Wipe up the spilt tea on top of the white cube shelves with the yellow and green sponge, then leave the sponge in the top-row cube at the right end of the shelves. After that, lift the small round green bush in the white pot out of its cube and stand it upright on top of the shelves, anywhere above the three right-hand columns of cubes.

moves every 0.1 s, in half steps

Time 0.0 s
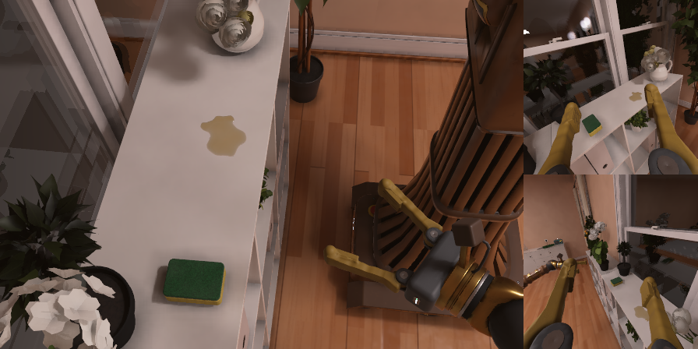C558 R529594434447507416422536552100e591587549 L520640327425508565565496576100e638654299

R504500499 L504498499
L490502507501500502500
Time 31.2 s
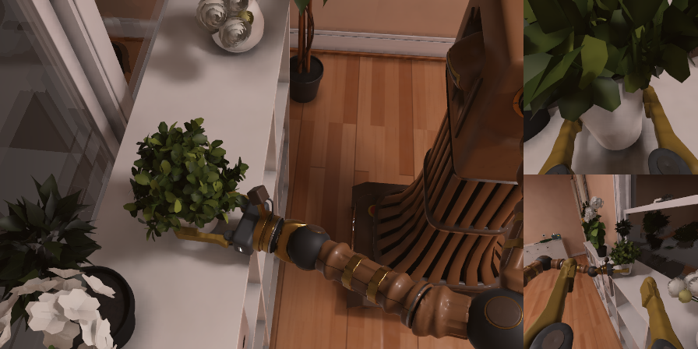C558 R528635434447507416422536552100e591629550 L458693361408502540540500592090e573667300

hold
L502508503
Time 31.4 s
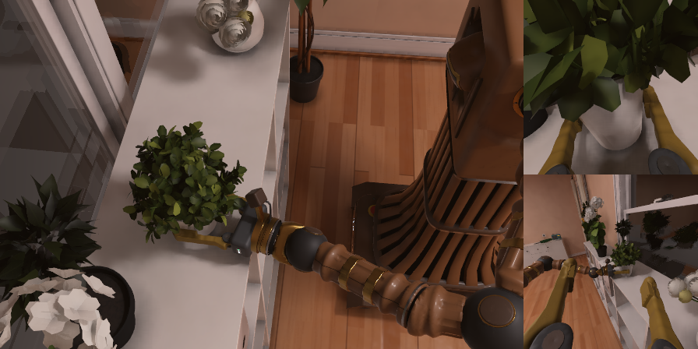C558 R529635434447507416422536552100e591629550 L457694361408501539539500592090e572668300

hold
hold
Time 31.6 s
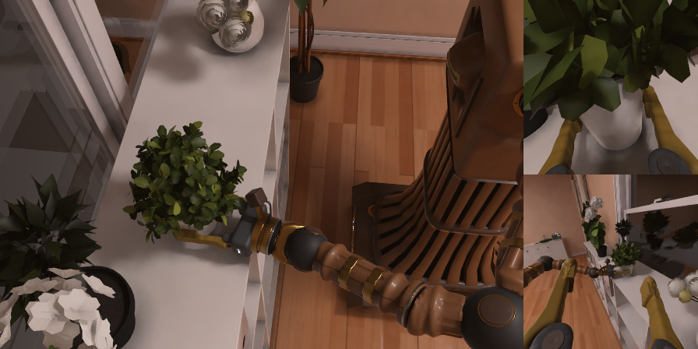C558 R529635434447507416422536552100e591629550 L457694361408501539539500592090e572668300

hold
L504496502
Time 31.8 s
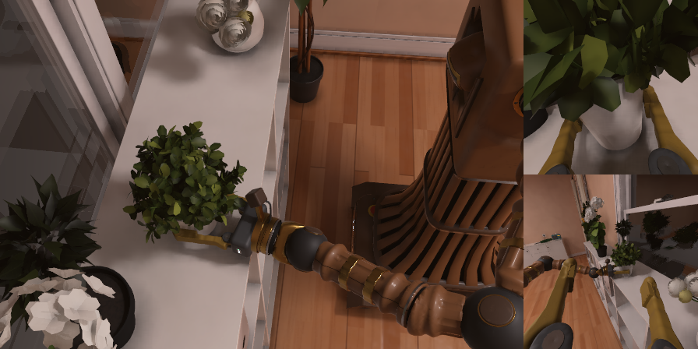C558 R529635434447507416422536552100e591629550 L457694361408501539539500592090e572668300

hold
hold
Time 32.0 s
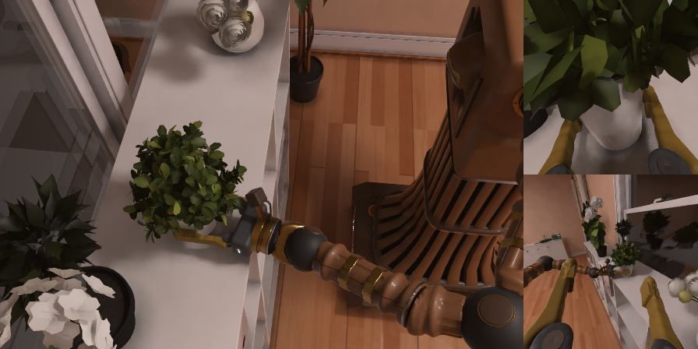C558 R529635434447507416422536552100e591629550 L457694361408501539539500592090e571668300

hold
hold
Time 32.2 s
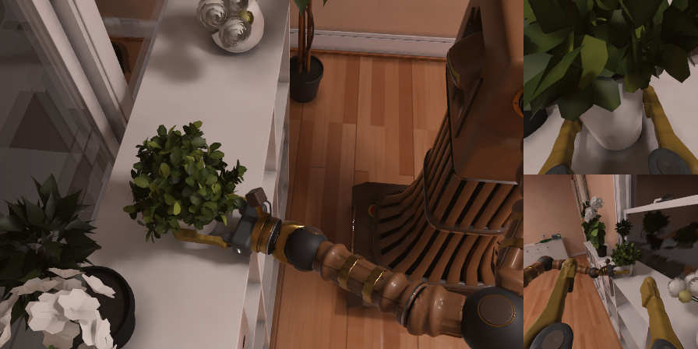C558 R529635434447507416422536552100e591629550 L457694361408501539539500592090e572668300

hold
hold
